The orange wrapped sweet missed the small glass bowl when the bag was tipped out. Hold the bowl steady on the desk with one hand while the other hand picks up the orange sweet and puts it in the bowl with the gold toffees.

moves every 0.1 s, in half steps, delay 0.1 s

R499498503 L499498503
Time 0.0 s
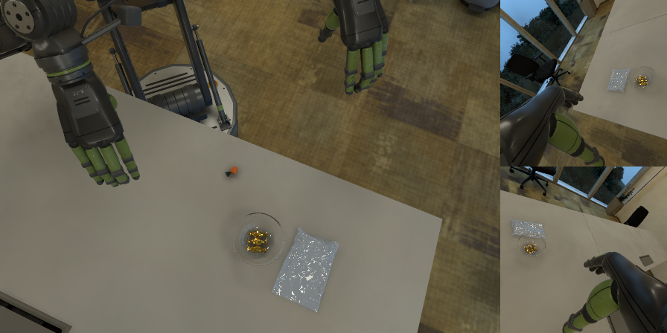C568 R453636313500600500537500407096t515488623i521606624m504606625r487607622l472604602e373618342 L544628351500600500463500593096t515512623i521394624m504394625r487393622l472396602e563623431

hold
Li501500500r500511501l500502501
R498498501 Li502500500m501500500r500542494l502524507
Lm502500500r502564467l506554496
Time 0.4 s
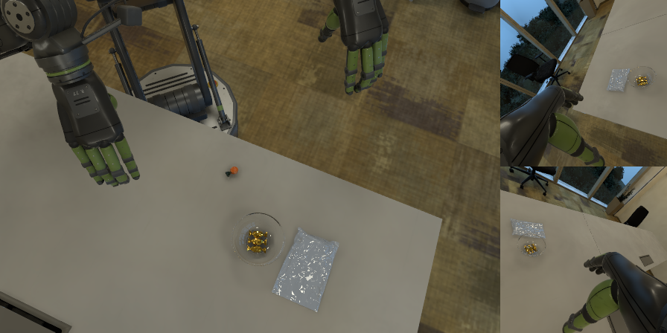C568 R453636313500600500537500407096t515488623i521606624m504606625r487607622l472604602e373618342 L544628351500600500463500593096t515512623i521394624m504394625r487393622l472396602e563623431

Li502500500r503552448l507562468
Lr502525456l504539454
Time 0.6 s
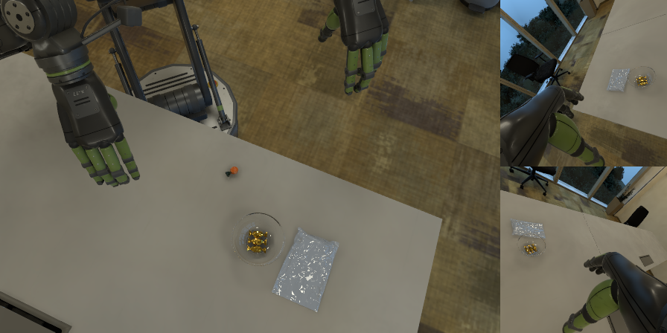C568 R453636313500600500537500407096t515488623i521606624m504606625r487607622l472604602e373618342 L544628351500600500463500593096t515512623i522395624m504394625r487421620l473410608e563623431

Ll502512462
Lr500500495l500500484
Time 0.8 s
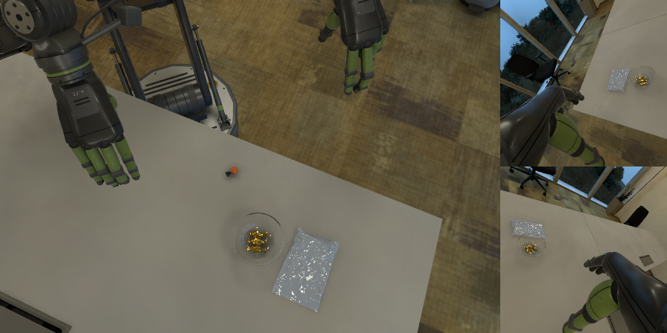C568 R453636313500600500537500407096t515488623i521606624m504606625r487607622l472604602e373618342 L544628351500600500462500593096t515512623i523395624m506394625r490460582l478458587e563623431

Lr500499495l501500495
hold
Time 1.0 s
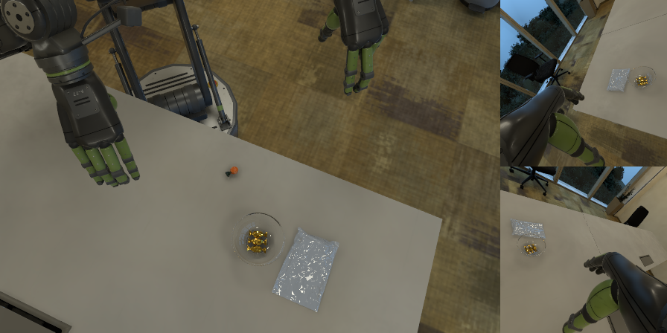C568 R453636313500600500537500407096t515488623i521606624m504606625r487607622l472604602e373618342 L544628351500600500462500593096t515512623i524395624m506394625r490461571l479461562e563623431

Ri501500500r500489501l500498501
Ri502500500m501500500r500458494l502476507 Ll500499499
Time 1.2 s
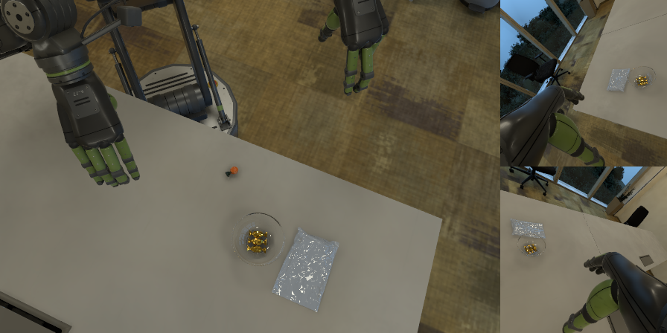C568 R453636313500600500537500407096t515488623i521606624m504606625r487607622l472604602e373618342 L544628351500600500462500593096t515512623i524395624m506394625r490460568l479462561e563623431

Rm502500500r502436467l506446496
Rr503448447l507438468
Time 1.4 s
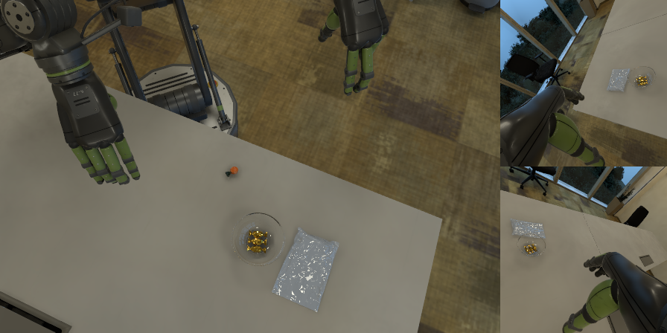C568 R453636313500600500537500407096t515488623i522605624m504606625r487591622l472598605e373618342 L544628351500600500462500593096t515512623i524395624m506394625r490460567l479461560e563623431

Ri501500500r502475456l504461454
Rl502488462
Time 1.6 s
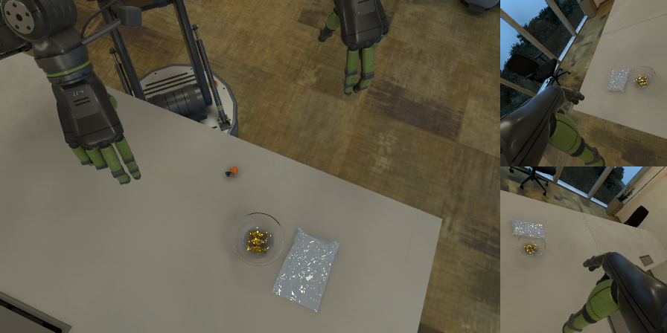C568 R453636313500600500537500407096t515488623i523606624m506606625r489543592l477551599e373618342 L544628351500600500462500593096t515512623i524395624m506394625r490460566l479461560e563623431

Rl500500484
Rt500501500i500499500m500499500r500501495l501501494 Lt500499500i500501500m500501500
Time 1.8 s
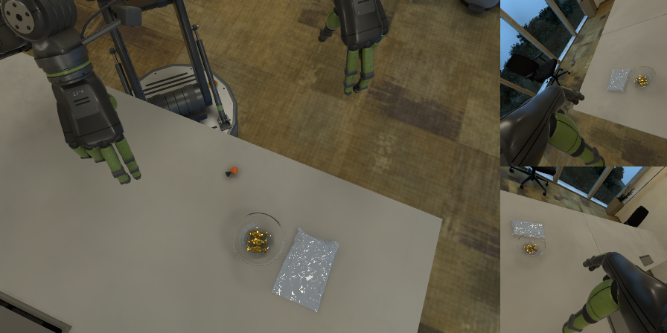C568 R453636313500600500537500407096t515488623i523605624m506606625r490539572l478538570e373618342 L544628351500600500463500593096t515512623i524395624m506394625r490460566l479461560e563623431

R504502501499498498500t500512501i500485501m500488500 L489504499t500488501i500515501m500512500
R516510497497494497500i500485501 L479514494500502500500
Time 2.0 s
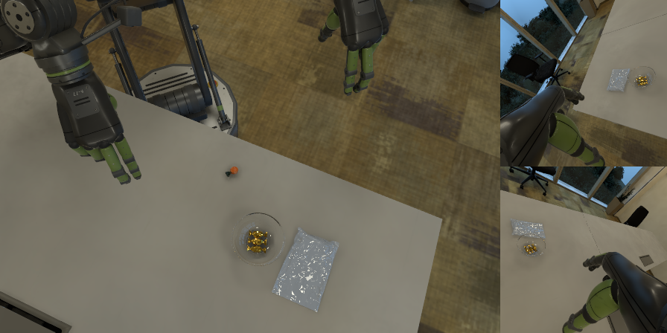C568 R453636313500600500537500407096t515488623i524605624m506606625r490539570l478539561e373618342 L544628351500600500463500593096t515512623i524395624m506394625r490460566l479461560e563623431

R529524493494488495500t500514501i500487500m500488500 L465530488500504500500t500486501i500513500m500512500
R541534489491484492500t500512500i500489500m500488500 L450546482500504500500t500488500i500511500m500512500
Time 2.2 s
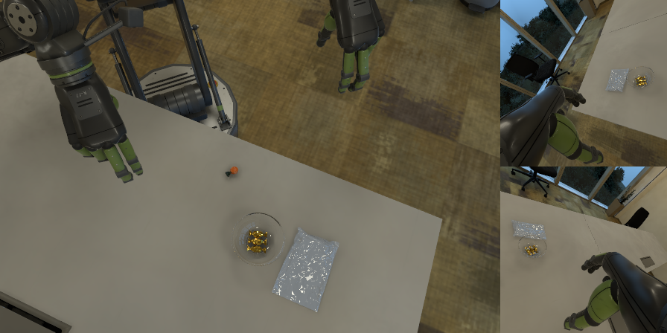C568 R454636312501600500538500408088t515494624i524596626m506600625r490540567l479539560e374619342 L543629351500600500463500593089t515506624i524404626m506400625r490460566l479461560e562624430

R551544484491480490500t500513500i500488500m500488500 L438562478500506500500t500487500i500512500m500512500
R558550477488476489500t500513500i500488500m501488500 L431570476500506500500t500487500i500512500m500512500
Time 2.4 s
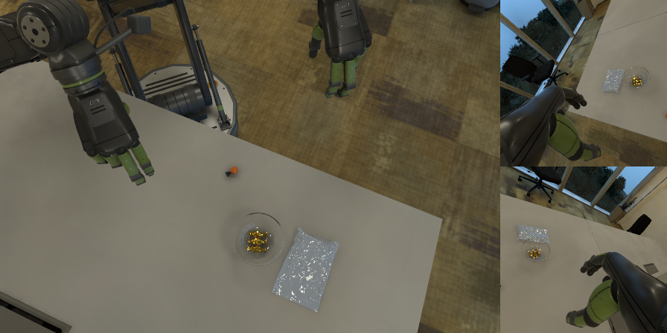C568 R459640311504600497545496411070t515504624i524588625m506591625r490540567l479539559e375622342 L538635349500600500464500593071t515496624i524412625m506409625r490460566l479461560e562626428

R561558474488474487500t500511500i500495500m501488500 L429574474500506500500t500489500i500505500m500512500
R560564477488474487500t500503500i500495500m500495500 L431576474499506498500t500497500i500505500m500505500
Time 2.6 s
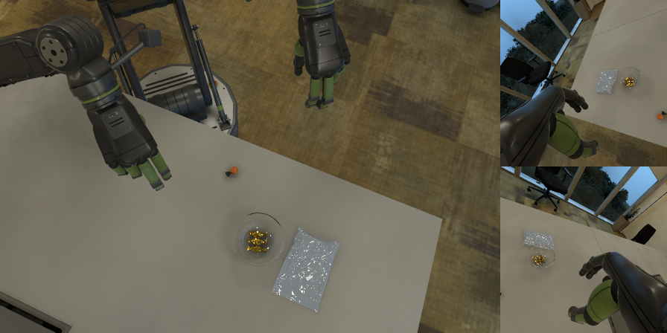C568 R464645309506600495550492414058t515510624i524581625m506585625r490540567l479539559e377626342 L532641347500600500466500594058t515490624i524419625m506415625r490460566l479461560e560630425

R558566479486474488500t500502500m500495500 L433578475497506499500t500498500m500505500
R558566479486474488500t500498500i500499500m500499500 L434582477498506501500t500502500i500501500m500501500
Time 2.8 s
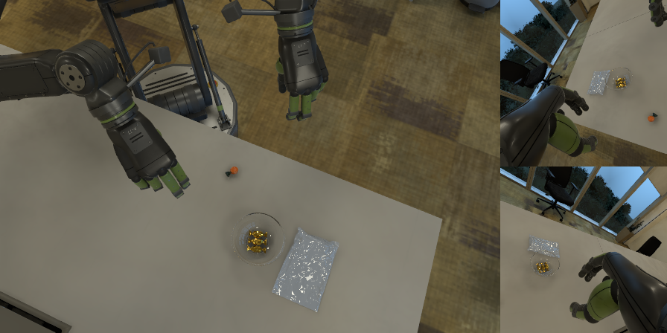C568 R471651306511599491558486420046t515517624i524577625m507578625r490540567l479539559e379630342 L525649344500600501468499595046t515484624i524423625m506423625r490460566l479461560e557634422

R556568478488474487500t500509499i500496499m500494499r500500498l500500499 L436584478500506500500t500491499i499504499m500505499r500500498l500500499e474540477
R554570479488474487500t500501500i500499500m500499500r500500499l500499500 L441584481500506500500t500499500i500501500m500501500r500500499l501500500e472538479
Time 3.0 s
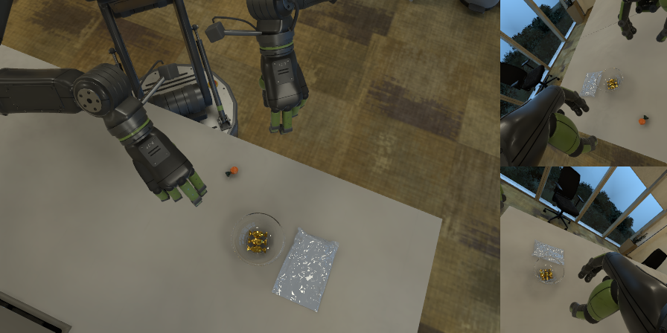C568 R479660302518598487566478428044t515516624i524575625m506576625r490540567l479539559e381635342 L516660340500600500471500596044t515484624i524425625m506424625r490460566l479461560e554639419

R551574482485476486500t501510499i500495500m500495499r500500498l500500499 L444586482500506500500t501490499i500506500m500505499r500500499l500500499e472542484
R548580485485476486500t500499500i500501500m500502500r500500501l500500501 L448588483500508500500t500501500i500499500m501499500r500500501l500500501e470544486
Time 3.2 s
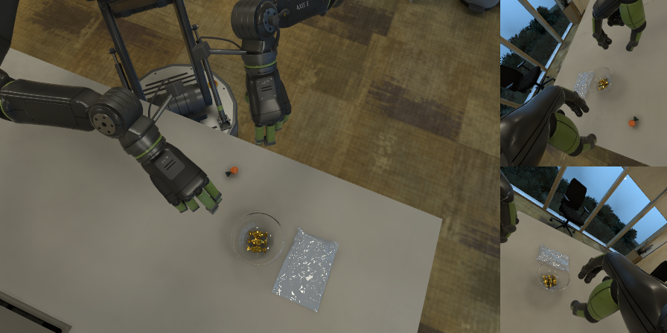C568 R485668300523596485572472436037t515521624i524573625m506573625r490540565l479539559e383639343 L510670338501600500473500596038t515479624i523427625m506427625r490460565l479461559e551643417

R539580485488476487500 L457588484e474544489
R533574485490478488500i500503500e527520506 L466586486498506501500i500497500
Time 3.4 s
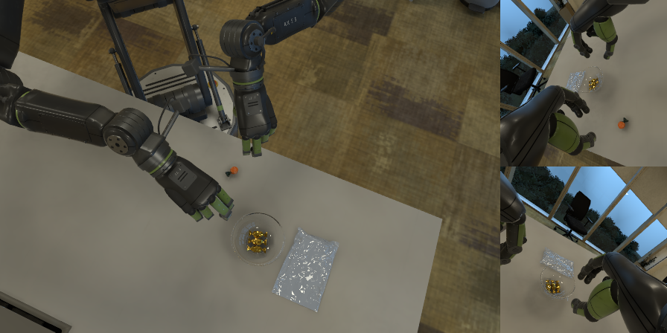C568 R491676298529594482576466444033t516523624i524572625m506572625r490540565l479539559e386644344 L504679336500600501476499597033t516477624i524429625m506428625r490460565l478461559e548648415

R526562490491484492500e527500500 L474578491
R518546492494490494500e527490498 L484564497
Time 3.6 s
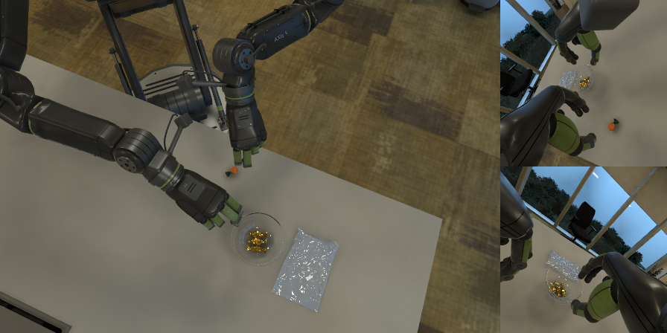C568 R495685296534592482579461452038t515520624i524574625m506574625r490540566l478539560e389647345 L500689334500600501478500598038t515480624i523426625m507426625r490460566l478461560e546652415

R511536496e523492499 L490548501500502500500
R505522496e516492499 L496532501
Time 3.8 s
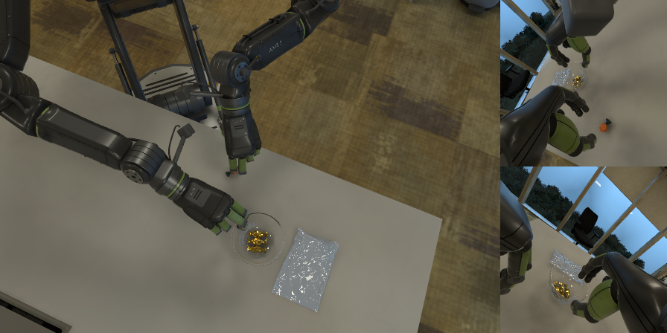C568 R498691295537591481580459457039t515520624i524574625m506575625r490540566l478539560e391646345 L498697333500600500479500598039t515480624i524426625m507426625r490460566l478461560e544656415

R502514499498500501500e510496499 L499518503
L499506503
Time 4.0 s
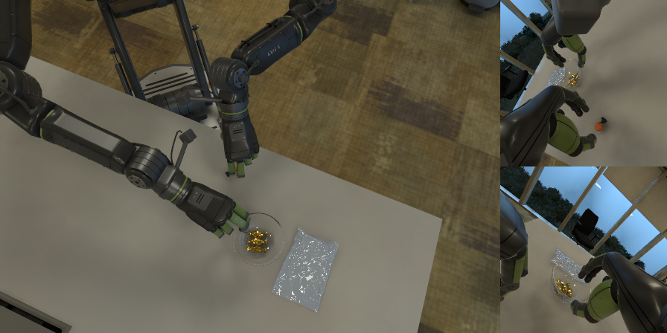C568 R498693294537591481580458457039t515520624i524574625m506575625r490540566l478539560e393645345 L498700333500600501480500598039t515480624i524426625m507426625r490460566l478461560e543657416

hold
hold
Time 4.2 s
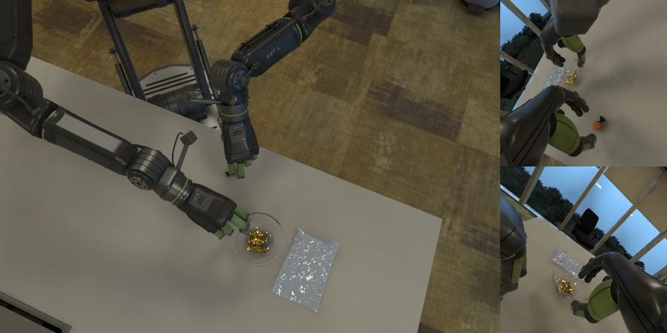C568 R498695294537591480580458457039t515520624i524574625m506575625r490540566l478539560e393645345 L498702333500600501480500598039t515480624i524426625m507426625r490460566l478461560e543658416

hold
hold
hold
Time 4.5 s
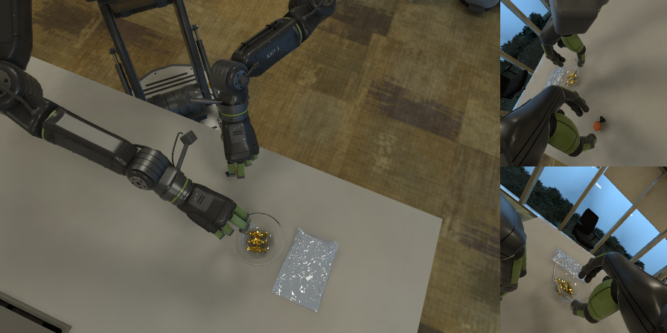C568 R498694294537591480580458457039t515520624i524574625m506575625r490540566l478539560e393645345 L498702333500600500480500598039t515480624i524426625m507426625r490460566l478461560e543658416

R497496505 L499496503
R498496507
hold
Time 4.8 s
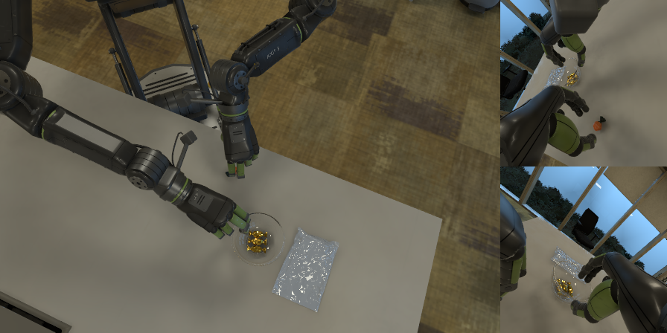C568 R498694294537591480580458457039t515520624i524574625m506575625r490540566l478539560e393645345 L498702333500600500479500598039t515480624i524426625m507426625r490460566l478461560e543658416

hold
R499500503t500501500i500499500m500499500 L499500503
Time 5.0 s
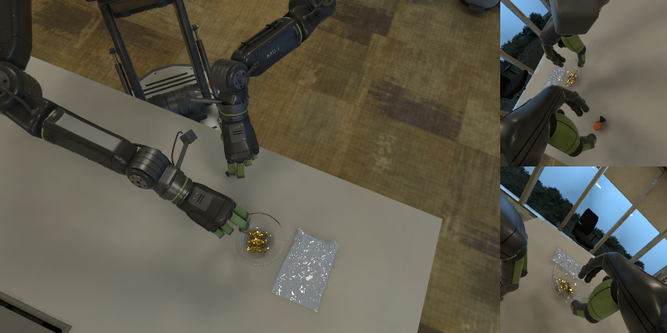C568 R498694294537591480580458457039t515520624i524574625m506575625r490540566l478539560e393645345 L498701333500600500479500598039t515480624i524426625m507426625r490460566l478461560e543658416

R501510502t500505500i500496500m500496500e508494499 L501508502
R503524501e516490499 L501520502
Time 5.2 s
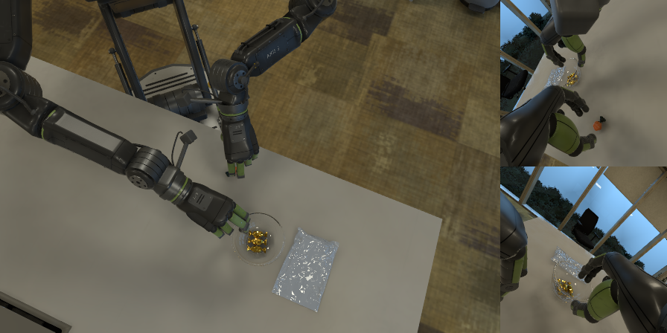C568 R498695294537591480580458457039t515520624i524574625m506574625r490540566l478539560e393645345 L498702333500600500479500598039t515480624i524426625m507426625r490460566l478461560e543658416

R506534498i500496500m500496500e525490500 L502528499
R506540498t500503500i500496500m500496500e532490500 L499528498498498501500
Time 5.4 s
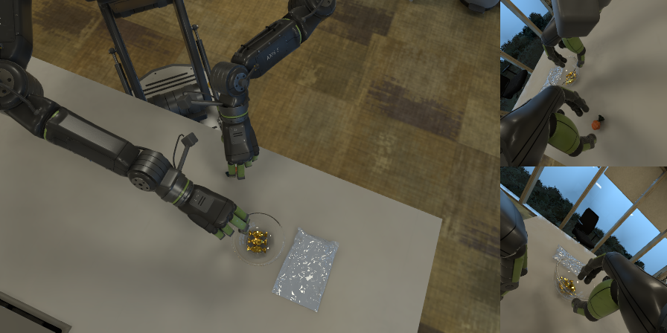C568 R499698294537591480580458457032t515524624i524571625m506571625r490540566l478539560e394644345 L498705333500600500480500598039t515480624i524426625m507426625r490460566l478461560e543659416

R504534499t500503500i500496500m500496500e530490501 L499522498
R502518499t500503500i500496500m500496500e523492501 L498516501
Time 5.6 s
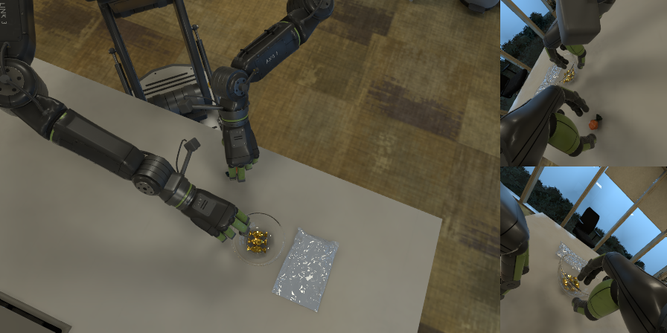C568 R500703294537591480580458457028t515525624i524569625m506569625r490540566l478539560e398643345 L498708333500600500479500598039t515480624i524426625m507426625r490460566l478461560e542660417

R501506502t500503500i500496500m500496500e513496500
Rt500503500i500496500m500496500e506498500
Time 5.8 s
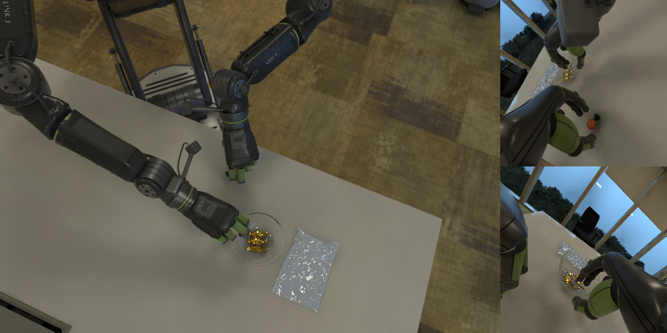C568 R500705293537591480580458457024t515527624i524566625m506566625r490540566l478539560e400643345 L498709333500600500479500598039t515480624i524426625m507426625r490460566l478461560e542661417

Rt500503500i500496500m500496500
Rt500504500i500495500m500496500
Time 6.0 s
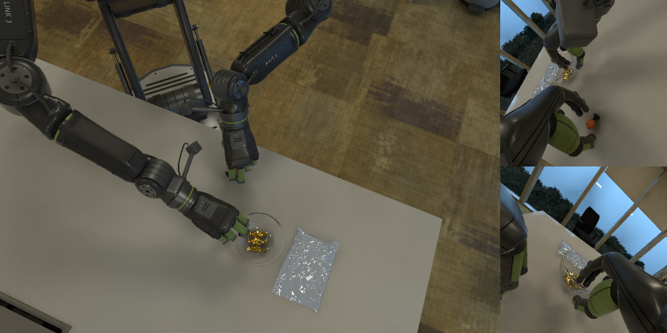C568 R500705293537591480580458457020t515529624i524564625m506564625r490540566l478539560e400643345 L498709333500600500479500598039t515480624i524426625m507426625r490460566l478461560e542661417

Ri500495500m500496500
Rt499504500i500495500m500496500
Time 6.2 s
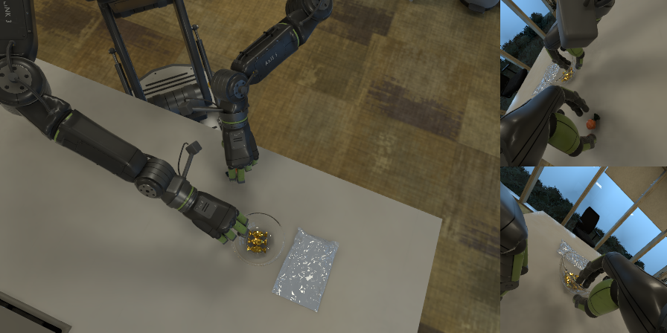C568 R500705293537591480580458457015t516531624i524561625m506562625r490540566l478539560e400642345 L498709333500600500479500598039t515480624i524426625m507426625r490460566l478461560e542661417

Rt499504500i500495500m500496500
Rt500504500i500495500m500496500
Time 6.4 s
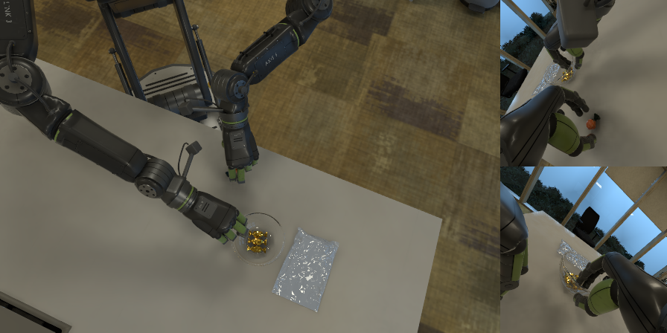C568 R500705293537591480580458457010t515533624i524558625m506559625r490540566l478539560e400643345 L498709333500600500479500598039t515480624i524426625m507426625r490460566l478461560e542661417

Rt500504500i500495500m500495500
Rt500504500i500499500m500495500
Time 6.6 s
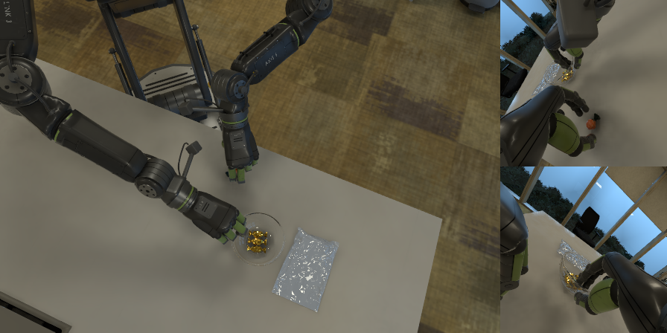C568 R500705293537591480580458457006t515535624i524556626m506557625r490540566l478539560e400643345 L498709333500600500479500598039t515480624i524426625m507426625r490460566l478461560e542661417

Rt500504500m500495500
Rt500501500i500498500m500499500
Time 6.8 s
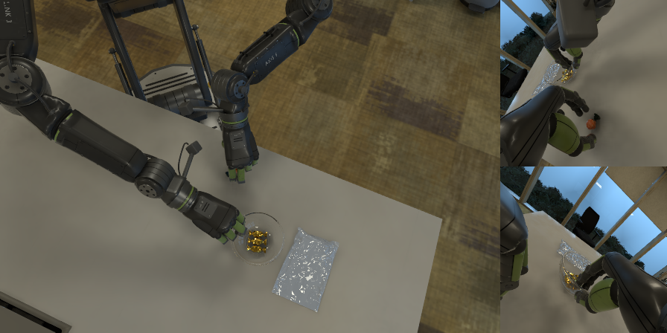C568 R500705293537591480580458457003t515537624i524554626m506555625r490540566l478539560e400643345 L498709333500600500479500598039t515480624i524426625m507426625r490460566l478461560e542661417

Rt501504499i499496499m500498499r500500498l500500499
Rt501506498i499495499m499497498r500500497l501500497
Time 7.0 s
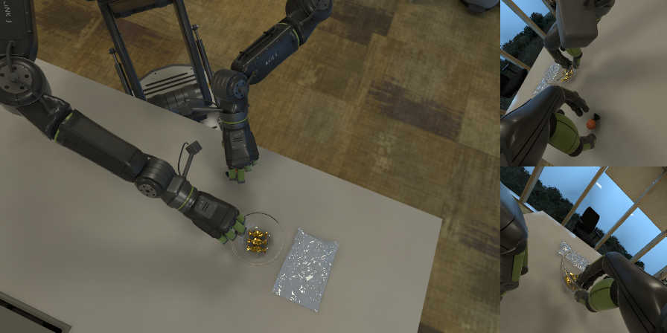C568 R500705293537591480580458457002t515537625i524554626m507554626r490540566l478539560e400643345 L498709333500600500479500598039t515480624i524426625m507426625r490460566l478461560e542661417

Rt500503499i500498499m500499499r500500499l500500499
Rt500499500i500501500m500500501r500500502l500500501
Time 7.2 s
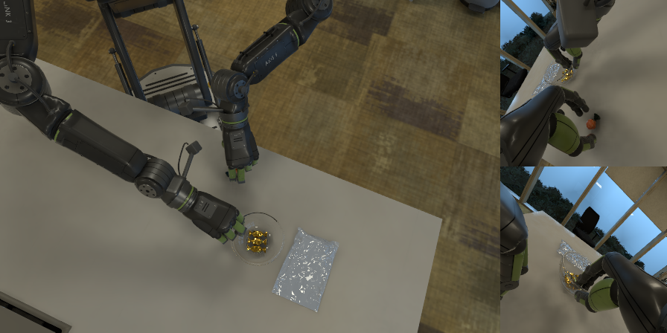C568 R500705293537591480580458457001t515538624i524553626m506554625r490540564l479539558e400643345 L498709333500600500479500598039t515480624i524426625m507426625r490460566l478461560e542661417

Rt500497500i500504500m500502500r500500502
Rt500495500i500506500m500504500
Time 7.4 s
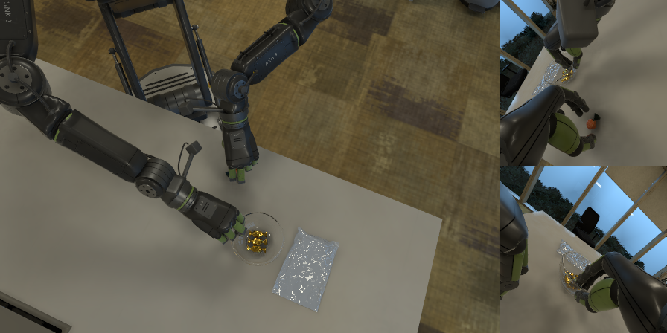C568 R500705293537591480580458457002t515537624i524554626m507555626r490540566l478539559e400643345 L498709333500600500479500598039t515480624i524426625m507426625r490460566l478461560e542661417

Rt500490500i500512500m500513499
Rt500483500i500517500m500520499
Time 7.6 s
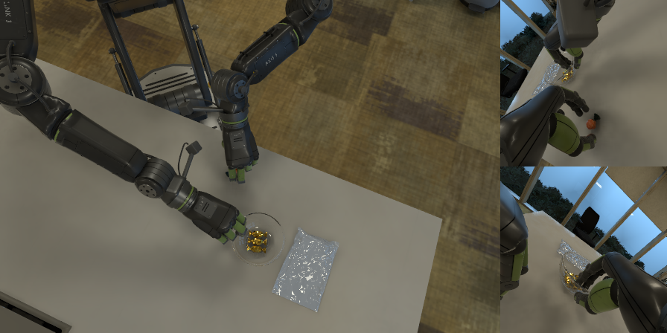C568 R500705293537591480580458457008t515534624i524558626m506557626r490540566l478539559e400643345 L498709333500600500479500598039t515480624i524426625m507426625r490460566l478461560e542661417

Rt500487500i500515500m500516500
hold
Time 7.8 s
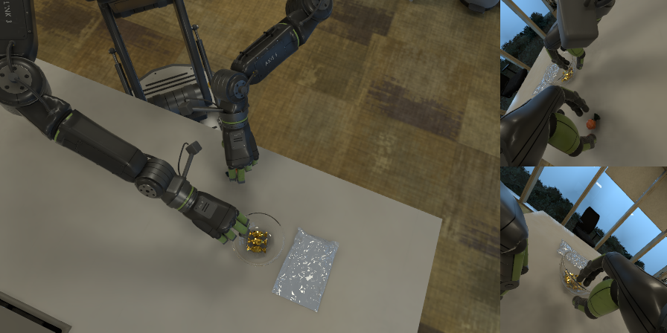C568 R500705293537591480580458457030t515524625i524569626m506570625r490540566l478539559e400643345 L498709333500600500479500598039t515480624i524426625m507426625r490460566l478461560e542661417

Rm500502500
hold
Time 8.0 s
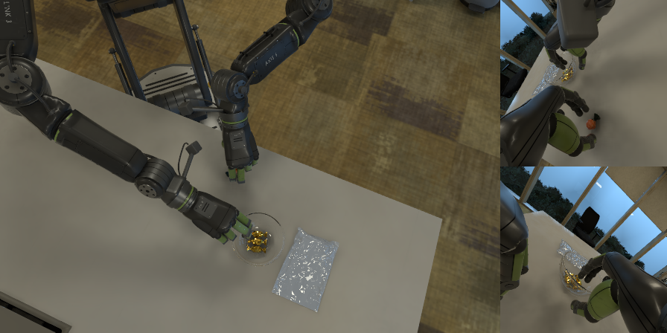C568 R500705293537591480580458457040t515520624i524575626m506575625r490540566l478539559e400643345 L498709333500600500479500598039t515480624i524426625m507426625r490460566l478461560e542661417

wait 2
R497490505
R495478506
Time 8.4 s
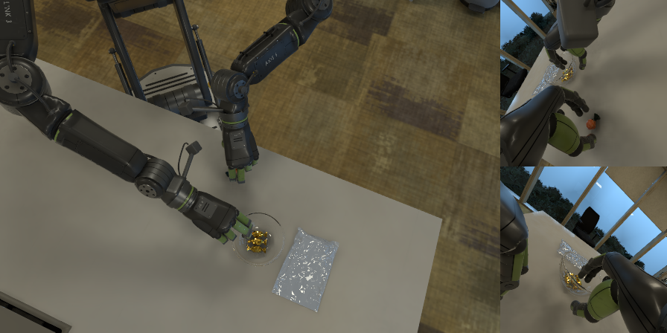C568 R500705293537591480580458457040t515519624i524575626m506575625r490540566l478539559e400643345 L498709333500600500479500598039t515480624i524426625m507426625r490460566l478461560e542661417

R492466509502500499500
R490456509e478476490
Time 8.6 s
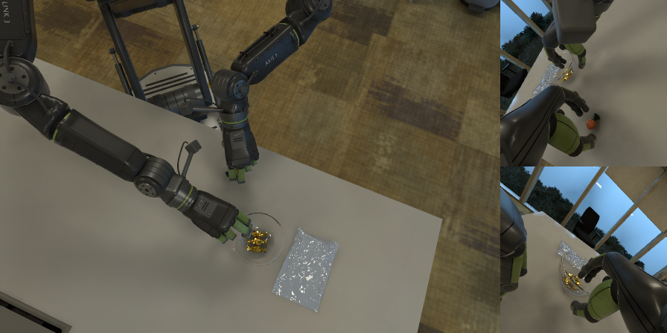C568 R500703293537591480580458457040t515519624i524575626m506575625r490540566l478539559e399642345 L498709333500600500479500598039t515480624i524426625m507426625r490460566l478461560e542661417

R490456507e482474491
R494466506e487480493
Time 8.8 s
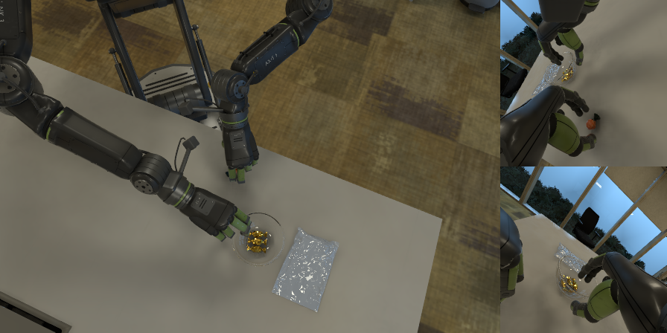C568 R499699294537591481580458457040t515519624i524575626m506575625r490540566l478539559e396640344 L498709333500600500479500598039t515480624i524426625m507426625r490460566l478461560e542661417

R497478505e495486497 L500498500
Re500494500
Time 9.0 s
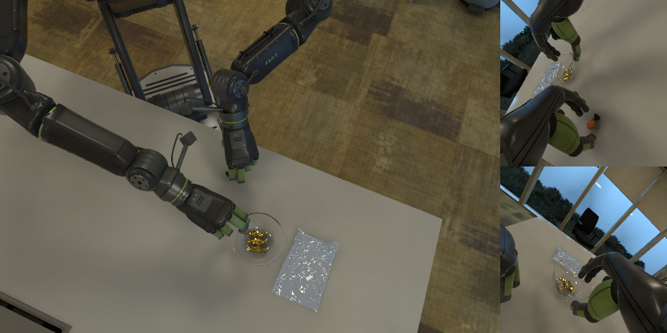C568 R498696294537591481580458457040t515519624i524575626m506575625r490540566l478539559e394638343 L498709333500600500479500598039t515480624i524426625m507426625r490460566l478461560e542661417

hold
L499500503
